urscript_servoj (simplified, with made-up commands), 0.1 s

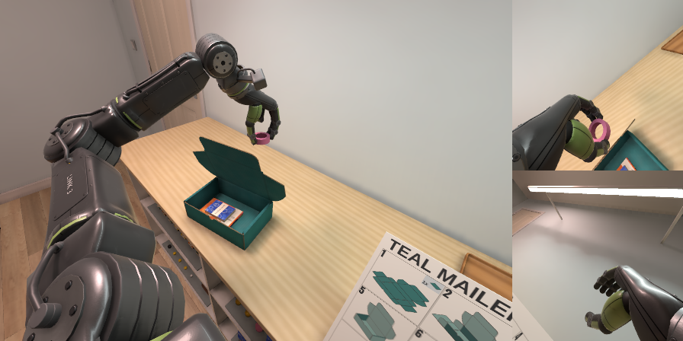R joints 57 113 -68 121 45 40 51, 397 -338 1238, 69 58 -43, 33 27 90, 44, tips 14 17 124, 21 77 125, 4 77 125, -12 77 122, -27 80 109. L joints 120 86 -92 103 88 -81 16, 435 449 1190, 0 0 -100, -100 2 0, 37, tips 15 -21 124, 24 -71 125, 7 -74 125, -10 -43 56, -22 -42 50. Torso joints 471. Base. Head 49 36. Camera 79 66 1456, 54 61 -58, 75 -66 0
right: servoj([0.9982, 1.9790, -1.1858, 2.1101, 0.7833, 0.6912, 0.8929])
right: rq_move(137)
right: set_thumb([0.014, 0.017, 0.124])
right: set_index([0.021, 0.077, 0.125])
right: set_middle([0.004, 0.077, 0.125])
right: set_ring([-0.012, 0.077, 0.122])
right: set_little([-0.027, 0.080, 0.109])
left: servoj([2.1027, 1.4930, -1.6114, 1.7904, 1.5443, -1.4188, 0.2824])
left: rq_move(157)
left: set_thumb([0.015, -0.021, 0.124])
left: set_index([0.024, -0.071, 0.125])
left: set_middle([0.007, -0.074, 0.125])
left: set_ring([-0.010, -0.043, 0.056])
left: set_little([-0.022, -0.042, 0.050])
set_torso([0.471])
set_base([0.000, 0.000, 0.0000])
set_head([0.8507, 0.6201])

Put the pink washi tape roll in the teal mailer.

right: servoj([0.9990, 1.9796, -1.1866, 2.1107, 0.7843, 0.6910, 0.8917])
right: rq_move(136)
right: set_thumb([0.015, 0.018, 0.124])
right: set_little([-0.027, 0.079, 0.109])
left: servoj([2.1027, 1.4923, -1.6113, 1.7906, 1.5435, -1.4196, 0.2828])
left: rq_move(196)
left: set_thumb([0.017, -0.037, 0.121])
left: set_index([0.023, -0.064, 0.124])
left: set_middle([0.007, -0.064, 0.122])
left: set_ring([-0.011, -0.043, 0.056])
left: set_little([-0.021, -0.042, 0.051])
set_base([0.000, 0.000, 0.1003])
